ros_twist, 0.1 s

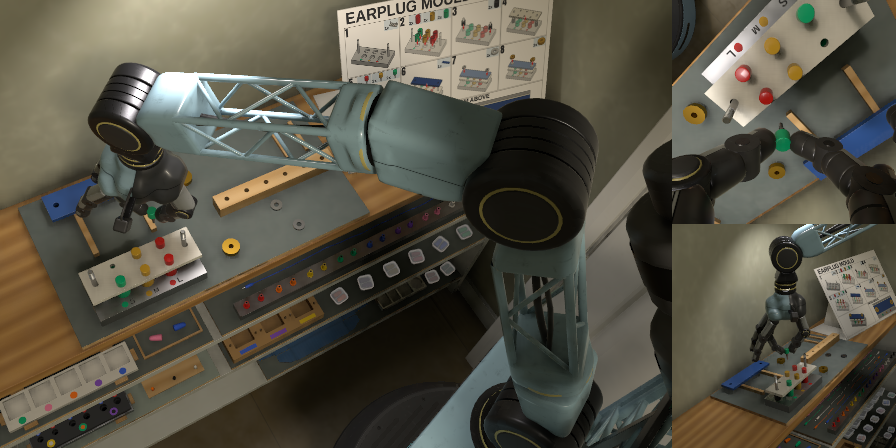R 693 194 131, 9 -5 -99, 87 49 6, 10, tips 0 -19 175, 30 95 177, 0 14 178, -30 94 177. Camera 187 508 1108, 25 -44 -86, -74 -66 12

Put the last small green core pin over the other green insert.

twist: {linear: {x: 0.015, y: 0.166, z: 0.008}, angular: {x: 0.02, y: 0.02, z: 0.26}}
gripper: {position: 0.000}
thumb: {thumb_x: 0.000, thumb_y: 0.000, thumb_z: 0.000}
index: {index_x: 0.000, index_y: 0.000, index_z: 0.000}
middle: {middle_x: 0.000, middle_y: 0.000, middle_z: 0.000}
ring: {ring_x: 0.000, ring_y: 0.000, ring_z: 0.000}
